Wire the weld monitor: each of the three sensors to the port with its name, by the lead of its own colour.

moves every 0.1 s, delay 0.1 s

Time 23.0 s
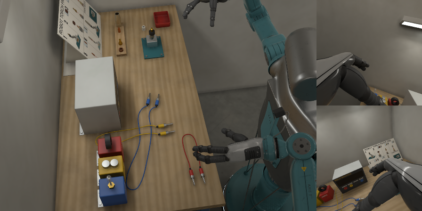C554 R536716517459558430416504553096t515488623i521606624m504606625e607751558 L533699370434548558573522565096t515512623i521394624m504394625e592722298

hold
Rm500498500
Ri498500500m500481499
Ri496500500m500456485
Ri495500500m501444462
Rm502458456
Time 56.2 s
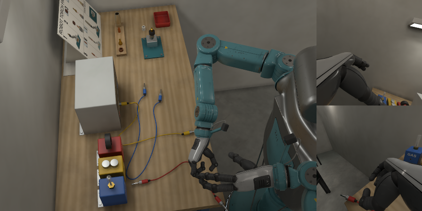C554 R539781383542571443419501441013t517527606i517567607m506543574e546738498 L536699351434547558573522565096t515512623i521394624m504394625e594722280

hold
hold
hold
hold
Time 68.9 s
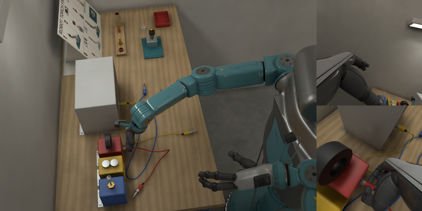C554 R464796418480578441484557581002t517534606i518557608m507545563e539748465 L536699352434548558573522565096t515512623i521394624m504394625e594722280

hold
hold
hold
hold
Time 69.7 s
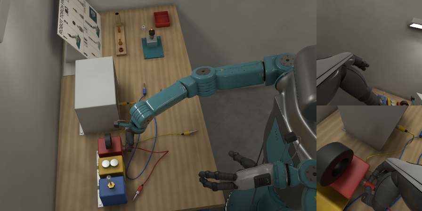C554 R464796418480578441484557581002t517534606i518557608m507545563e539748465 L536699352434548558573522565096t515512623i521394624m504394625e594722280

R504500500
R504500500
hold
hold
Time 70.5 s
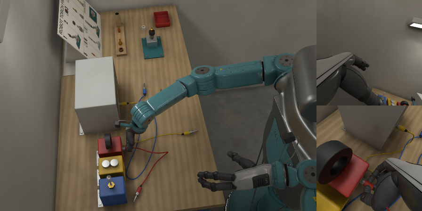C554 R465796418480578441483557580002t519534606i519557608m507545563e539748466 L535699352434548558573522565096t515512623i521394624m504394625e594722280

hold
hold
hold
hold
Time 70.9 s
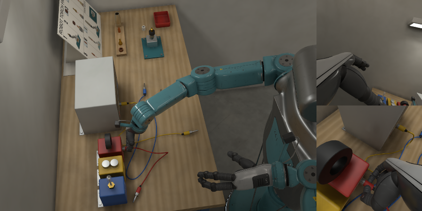C554 R465796418480578441483557580002t519534606i519557608m507545563e539748466 L535699352434548558573522565096t515512623i521394624m504394625e594722280

hold
Rt500518489
hold
hold
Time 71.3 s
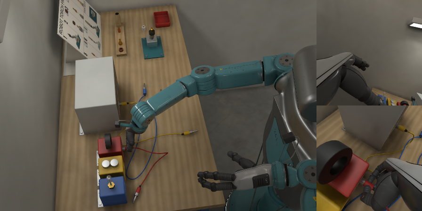C554 R465796418480578441483557580002t519534606i519557608m507545563e539748466 L535699352434548558573522565096t515512623i521394624m504394625e594722280

hold
hold
hold
hold
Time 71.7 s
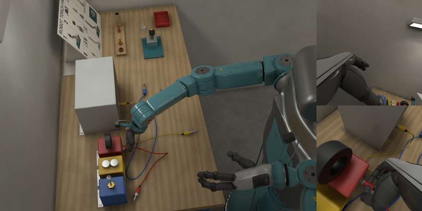C554 R465796418480578441483557580002t518534606i519557608m507545563e539748466 L535699352434548558573522565096t515512623i521394624m504394625e594722280

hold
hold
hold
hold
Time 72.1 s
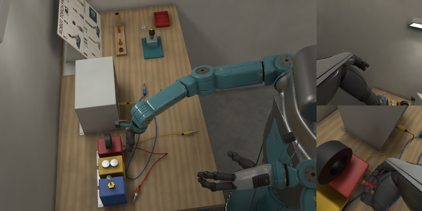C554 R465796418480578441483557580002t518534606i519557608m507545563e539748466 L535699352434548558573522565096t515512623i521394624m504394625e594722280

hold
hold
hold
hold
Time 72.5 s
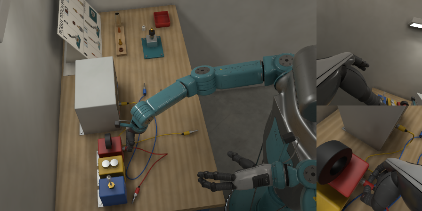C554 R465796418480578441483557580002t518534606i519557608m507545563e539748466 L535699352434548558573522565096t515512623i521394624m504394625e594722280

hold
hold
hold
hold
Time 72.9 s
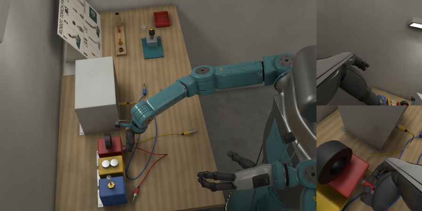C554 R465796418480578441483557580002t518534606i519557608m507545563e539748466 L535699352434548558573522565096t515512623i521394624m504394625e594722280

hold
hold
hold
hold
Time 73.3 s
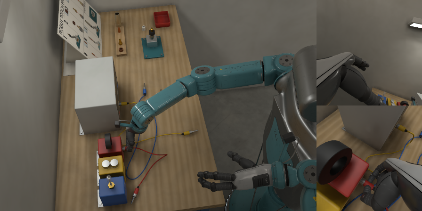C554 R465796418480578441483557580002t518534606i519557608m507545563e539748466 L535699352434548558573522565096t515512623i521394624m504394625e594722280

hold
hold
hold
hold
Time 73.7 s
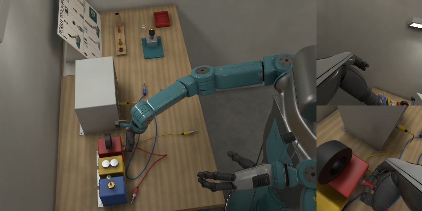C554 R465796418480578441483557580002t518534606i519557608m507545563e539748466 L535699352434548558573522565096t515512623i521394624m504394625e594722280

hold
hold
hold
Rt499518489
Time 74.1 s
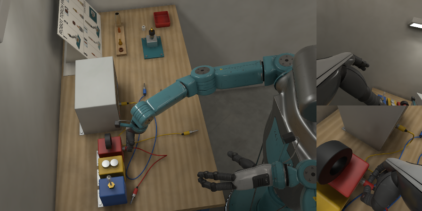C554 R465796418480578441483557580002t518534606i519557608m507545563e539748466 L535699352434548558573522565096t515512623i521394624m504394625e594722280

Rt499511494i502489493
R502499500t500501500i500499500
R501499500t501499500i500501500
Rt500498500i500502500
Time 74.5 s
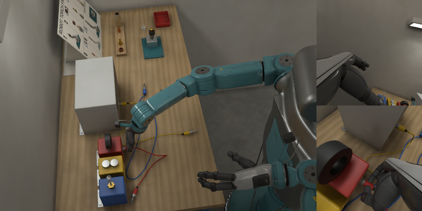C554 R465796418480578441483557580003t518534606i518558609m507545563e539748466 L535699352434548558573522565096t515512623i521394624m504394625e594722280

Rt500498499i500502499
Rt500497500i500502500
R503497500t499493501i499508499m500499504
R510488501t499495501m500498507
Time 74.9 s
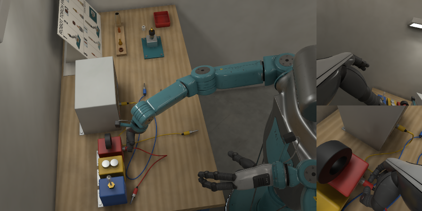C554 R465796418480578441483557580007t518531606i518560608m507545563e540748466 L535699352434548558573522565096t515512623i521394624m504394625e594722280

R517479500500500502500t499498500i499505499m500498508
R525471497502498506500m500500506e501494528
R527474490505494512500m500501505
R520487479507490520500
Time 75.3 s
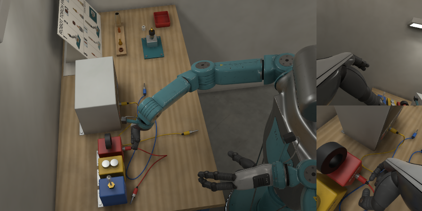C554 R471788418477578441480555581013t517527607i517567608m507543571e540747474 L535699352434548558573522565096t515512623i521394624m504394625e594722280

R513499470508485524500
R510505466509480524500
R509508467509477522500
R508510467509475520500e501505498
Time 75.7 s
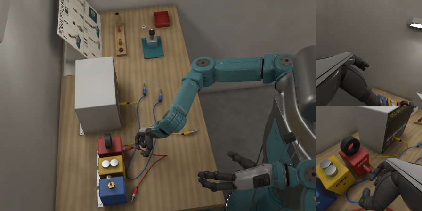C554 R477785407464575444449534579013t517527607i517567608m507544574e540749477 L535699352434548558573522565096t515512623i521394624m504394625e594722280

R507514469508475519500e501506498
R505518470507477517500e502510497
R503523475504482513500e503514495
R500524484502490507500e503513493
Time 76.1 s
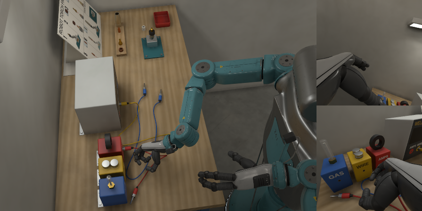C554 R480791393464572441419506558013t517527607i517567608m507544574e541753476 L535699352434548558573522565096t515512623i521394624m504394625e594722280

R498519492
R499510497
hold
hold
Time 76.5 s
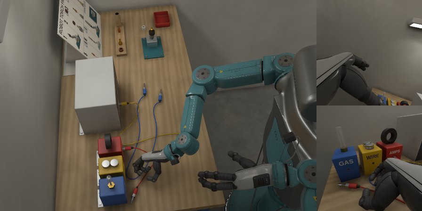C554 R480798388465571439413500550013t517527607i517567608m507544574e542757473 L535699352434548558573522565096t515512623i521394624m504394625e594722280

hold
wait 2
R497501496502503498500
R493502492505506496500
R490503486508508495500
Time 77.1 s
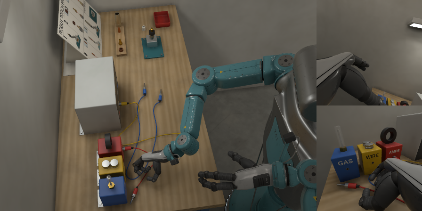C554 R480799388465572440414501552013t517527607i517567608m507544574e542757472 L535699352434548558573522565096t515512623i521394624m504394625e594722280

R489504484509510494500
R488504483510511493500
R488504484510511492500
R491504486508509494500
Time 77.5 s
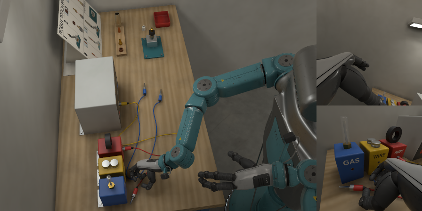C554 R475801383464582455422501563013t517527607i517567608m507544574e542754454 L535699352434548558573522565096t515512623i521394624m504394625e594722280

R493504490506507496500
R495506494504505497500
R497508496503503498500
R499509498
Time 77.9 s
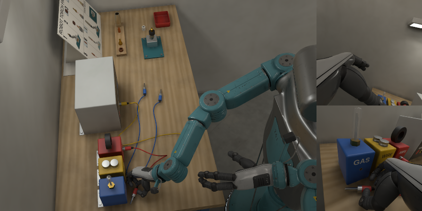C554 R472803379467588466430501571013t517527607i517567608m507544574e546752437 L535699352434548558573522565096t515512623i521394624m504394625e594722280

R500508499
R500505500
hold
hold
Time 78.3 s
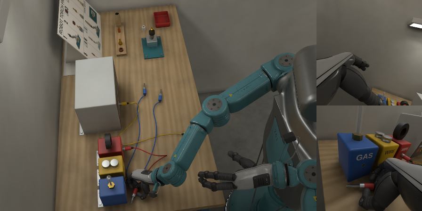C554 R472806378467589468430500572013t517527607i517567608m507544574e548753433 L535699352434548558573522565096t515512623i521394624m504394625e594722280

R500502500t500502500i500497500
R501503500t500505500i500495500
hold
Ri500495500
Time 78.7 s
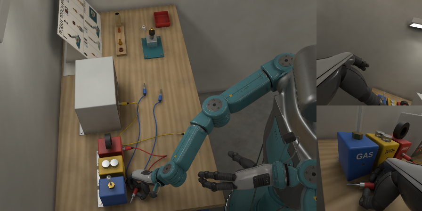C554 R472807378467589468430500572011t517529607i517565608m507544574e549754433 L535699352434548558573522565096t515512623i521394624m504394625e594722280

Ri500495500
Rt500501500i500495500
Rt501500498i501497498
Rt501508495i502492495m500500498
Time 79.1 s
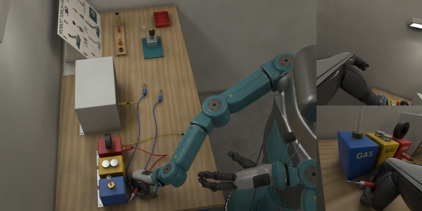C554 R472807378467589468430500572005t517532607i518560608m507544574e549754433 L535699352434548558573522565096t515512623i521394624m504394625e594722280

R500498500t502516491i503486491m500500497
R500495500t502518491i503485491m500500497
R499491501t503519490i503484491m500500497
R499488501t503520489i503484491m500500497
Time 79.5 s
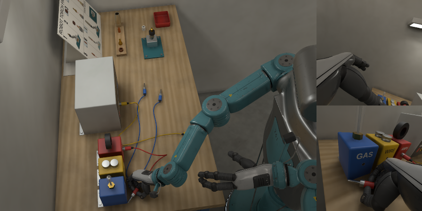C554 R472806378467589468430500572004t517533606i519558606m507544571e548753434 L535699352434548558573522565096t515512623i521394624m504394625e594722280

R499487500500501500500t503520488m500500497
R498487500m500500497
R499490500
R499493500t504520487m500500497
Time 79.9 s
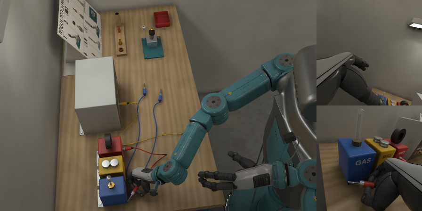C554 R472801378467589468430500572003t516533607i519557607m507544567e547751434 L535699352434548558573522565096t515512623i521394624m504394625e594722280

hold
R499498500
Rm500501498
hold
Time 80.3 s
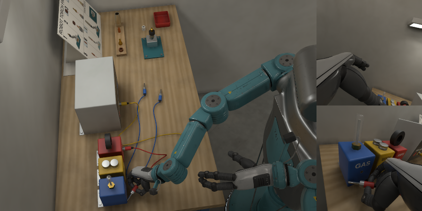C554 R472800378467589468430500572003t516533607i518558607m507544565e547750435 L535699352434548558573522565096t515512623i521394624m504394625e594722280

hold
R503495511497502503500e490498523
R507490523494503506500
R512487536491504508500
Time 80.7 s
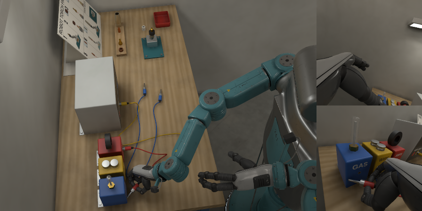C554 R473798380464587467431500573003t518534607i518558607m507545563e545750438 L535699352434547558573522565096t515512623i521394624m504394625e594722280

R517484542489505509500
R519482547489507509500e494503564
R517483550489508508500e499501559
R514486552491509507500e503501553
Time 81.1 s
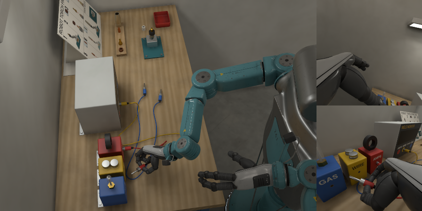C554 R479791398450576458437502578002t519534606i518558607m507545563e540752464 L535699352434548558573522565096t515512623i521394624m504394625e594722280

R512489553493511505500e506502547
R509491553495513502500e508501540
R506494553496515500500e509500534
R502497553498517498500e509499528
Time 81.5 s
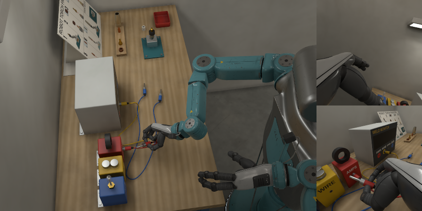C554 R483786420439568460451507587002t519534606i518558607m507545563e543752485 L535699352434548558573522565096t515512623i521394624m504394625e594722280

R498501553499518496500e508499523
R494504552499520493500e506499518
R491508552500521491500e505499513
R488511549500521490500e503499507
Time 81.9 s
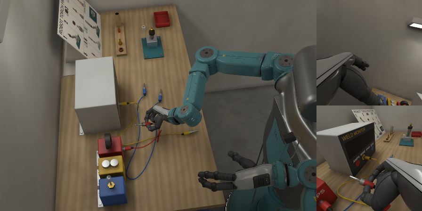C554 R482787443435572476477511597002t519534606i518558607m507545563e546752495 L535699352434548558573522565096t515512623i521394624m504394625e594722280

R485513546499521489500e501500501
R478515536499517491500e497501493
R474516524500512493500e494501486
R476514511500507497500
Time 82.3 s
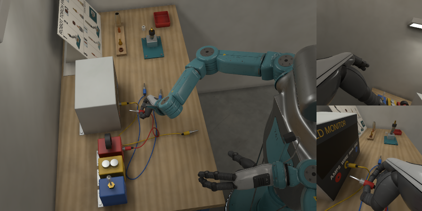C554 R475793461442581492505514599002t519534606i518558607m507545563e547752496 L535699352434548558573522565096t515512623i521394624m504394625e594722280

R481509502
R489504498
hold
hold
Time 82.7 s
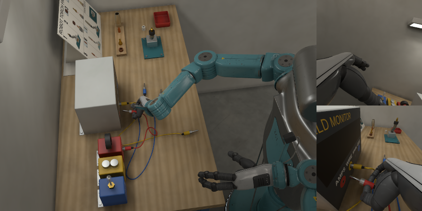C554 R468797462443582494509514599002t519534606i518558607m507545563e544753490 L535699352434548558573522565096t515512623i521394624m504394625e594722280

hold
hold
hold
hold
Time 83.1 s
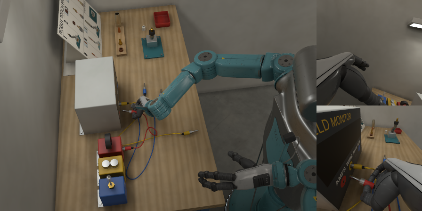C554 R468797462443582494509514599002t519534606i518558607m507545563e544753490 L535699352434548558573522565096t515512623i521394624m504394625e594722280

R499500500500498498500
R499500500500496497500
R498499500500494496500
R498500500500493495500
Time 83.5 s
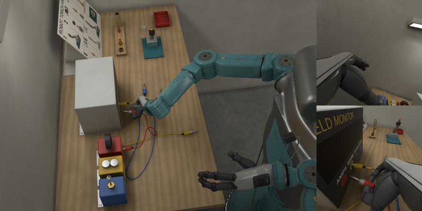C554 R468797462445583492506514599002t519534606i518558607m507545563e544752490 L535699352434548558573522565096t515512623i521394624m504394625e594722280

R498500500500493494500
R498500500500493494500
R498500500500493495500
R497500500500493495500
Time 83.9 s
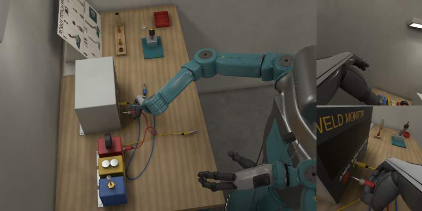C554 R467797462454588487497513599002t519534606i518558607m507545563e544751491 L535699352434548558573522565096t515512623i521394624m504394625e594722280

R495500500500495496500
R493499499i504481489
R491500498
R489500498
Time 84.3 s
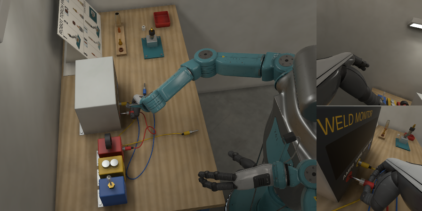C554 R465797462458589484492514599002t519534606i518558607m507545563e544750490 L536699352434548558573522565096t515512623i521394624m504394625e594722280

R489501499
R491501499t501520488i504481488
hold
hold
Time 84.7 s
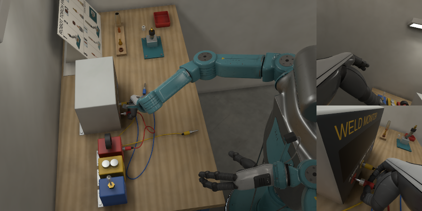C554 R463797461458589485492513599002t519534606i518557608m507545563e543750487 L536699352434547558573522565096t515512623i521394624m504394625e594722280

hold
hold
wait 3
R496501499
R494500499
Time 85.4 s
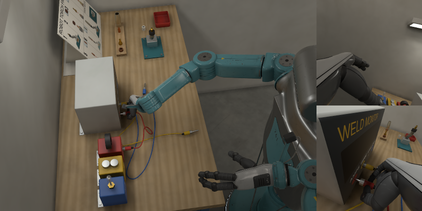C554 R462797461458589485492513599002t519534606i518557608m507545563e543750487 L536699352434548558573522565096t515512623i521394624m504394625e594722280

R493500498
R493500498
R491500498
R490500497
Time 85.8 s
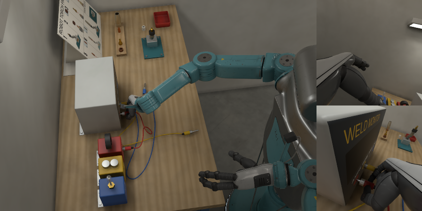C554 R461796461458590485492513599002t518534606i518558608m507545563e542750485 L536699352434548558573522565096t515512623i521394624m504394625e594722280

R489500497
R489500497
R489500497
R490500497
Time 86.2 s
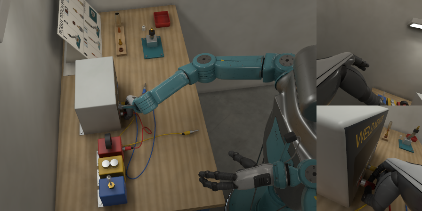C554 R458796461458590485492513599002t516535606i518558608m507545563e541749483 L536699352434548558573522565096t515512623i521394624m504394625e594722280

hold
hold
hold
hold
hold
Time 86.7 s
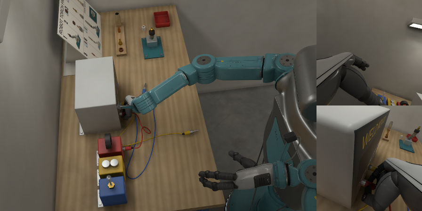C554 R458797461458590485492513599002t516535606i518558608m507545563e541749481 L536699352434548558573522565096t515512623i521394624m504394625e594722280

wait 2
R498500499
R501500499
R502500500
R503500500e500497504
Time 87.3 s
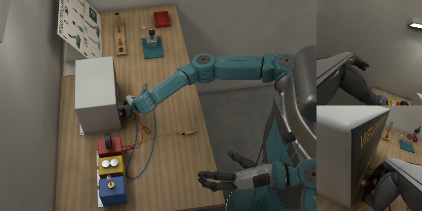C554 R458797461458589484492513599002t517535606i518558608m507545563e541749482 L535699352434548558573522565096t515512623i521394624m504394625e594722280

hold
hold
hold
hold
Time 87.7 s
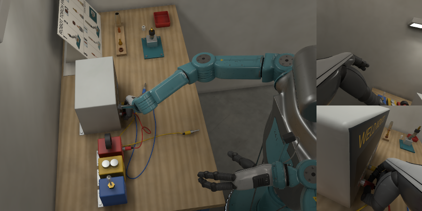C554 R458797461458589484492514599002t518534606i519557608m507545563e541748483 L535699352434548558573522565096t515512623i521394624m504394625e594722280

hold
Rt502518490i504483489
R501500500t501509495i502493494m500499504
Rt500497499i500505498m500500506
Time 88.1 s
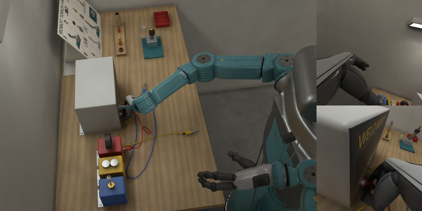C554 R458797461458589484491514599002t518534606i518557608m507545563e541748483 L535699352434548558573522565096t515512623i521394624m504394625e594722280

Rt499493501i499509500m500498509
Rt499492502i498509500m499499508
R501499501t499494501i498508501
R506493502t500498499i499506500
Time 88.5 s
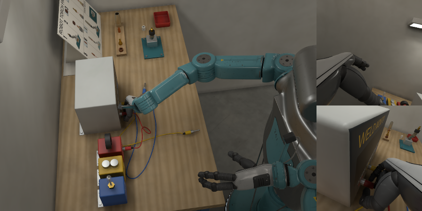C554 R458796460458589484491514599012t517528607i518565607m506543573e541748483 L535699352434548558573522565096t515512623i521394624m504394625e594722280

R513485503500500500500t500500499i499504500
R523476504500499501500
R530470505499498504500i499500500
R536471505498495510500i500497500
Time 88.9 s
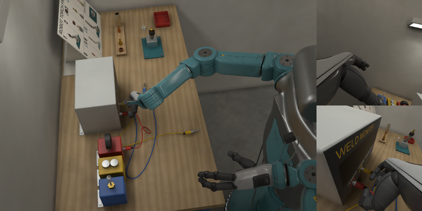C554 R465789462457589484490513599015t517527606i517570608m506543574e543747489 L535699352434548558573522565096t515512623i521394624m504394625e594722280

R540475506498491516500e525497551
R541480507498490518500e530498550
R538483506498490518500e531500544
R531487504498491516500i500499500e527501533
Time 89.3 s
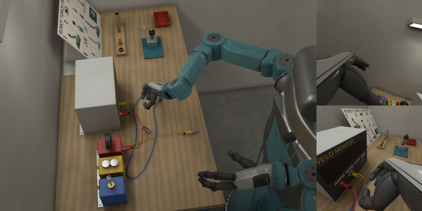C554 R481778464440576476475511596014t517527606i517567608m506543574e553746509 L535699352434548558573522565096t515512623i521394624m504394625e594722280

R522491503499493511500
R512495501499496506500
hold
hold
